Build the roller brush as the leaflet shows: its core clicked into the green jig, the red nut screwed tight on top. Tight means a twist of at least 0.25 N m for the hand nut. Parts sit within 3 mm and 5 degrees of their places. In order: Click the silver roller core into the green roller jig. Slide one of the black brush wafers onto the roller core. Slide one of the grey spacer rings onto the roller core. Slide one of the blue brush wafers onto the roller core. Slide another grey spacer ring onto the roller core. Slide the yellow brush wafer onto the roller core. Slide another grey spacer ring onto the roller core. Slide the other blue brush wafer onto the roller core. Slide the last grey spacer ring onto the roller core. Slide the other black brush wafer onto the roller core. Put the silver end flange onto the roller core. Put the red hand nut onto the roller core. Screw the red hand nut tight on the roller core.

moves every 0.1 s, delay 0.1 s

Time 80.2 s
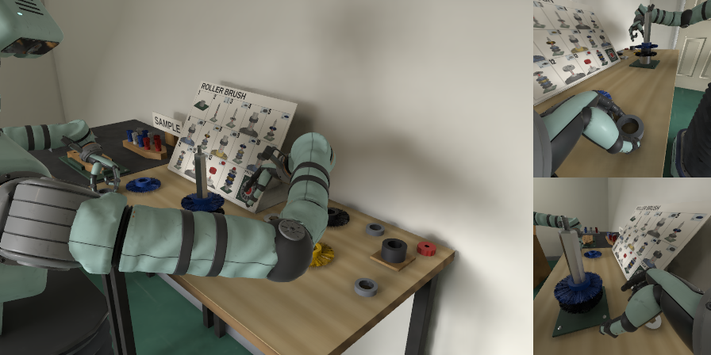C523 R496606474436576494490500600042t513502605i513576606m506537562e509584383 L391628530503576436400500494025t513488604i513438605m505463560e311587511

R541506476500511499500
R541507476500511500500 L500495498m500500497
R541507476500511500500 L500491498
R541507476500511500500e502497487 L503485497
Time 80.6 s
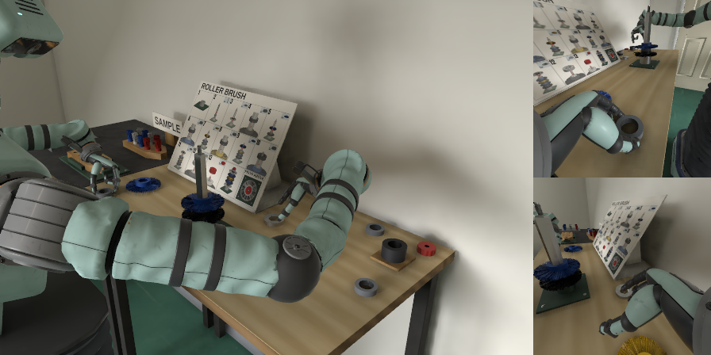C523 R515609464436576505507500600042t513502605i513576606m506537562e511585373 L391628530504576436400500494025t513488604i512438605m505463556e311587512

R540507477500511500500 L507479494i503516497m500500498
R536505479500510499500 L514474489
R529505482500508499500 L520470484
R520503487500506500500 L527468480
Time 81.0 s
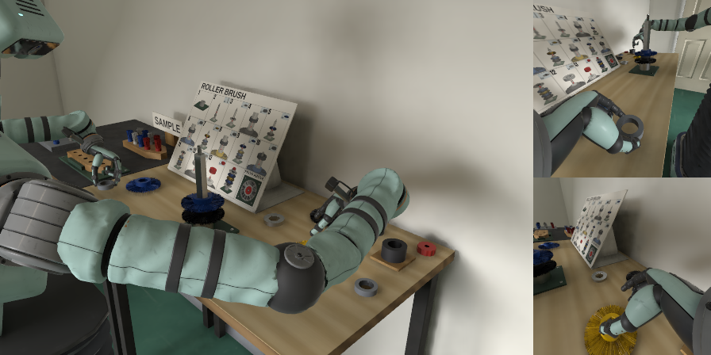C523 R533612455437576515523500597042t513502605i513576606m506537562e511584368 L395620528503577436400500494025t513488604i513438605m505463554e311583513

R512501492500504500500 L533469477
R506500496 L535469476500500499500
R502499498 L535468475
L535468474
